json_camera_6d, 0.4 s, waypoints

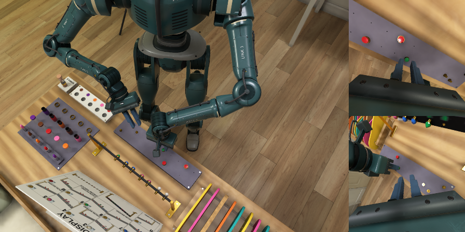R -154 29 1031, 38 81 44, -92 31 24, 17. L -47 127 1071, 1 50 86, -92 -34 21, 20. Base. Camera 1037, -3 -48 -88
{"right": {"position": [-0.154, 0.029, 1.031], "rotation": [-0.058, 0.493, -0.868, -0.922, 0.307, 0.236], "gripper": 0.017}, "left": {"position": [-0.047, 0.127, 1.071], "rotation": [-0.396, 0.796, -0.458, -0.918, -0.338, 0.206], "gripper": 0.020}, "base": [0.000, 0.000, 0.000]}

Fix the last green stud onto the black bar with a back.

{"right": {"position": [-0.129, 0.030, 1.112], "rotation": [0.132, 0.066, -0.989, -0.914, 0.395, -0.096], "gripper": 0.017}, "left": {"position": [-0.047, 0.128, 1.072], "rotation": [-0.393, 0.808, -0.439, -0.919, -0.335, 0.206], "gripper": 0.020}, "base": [0.000, 0.000, 0.000]}
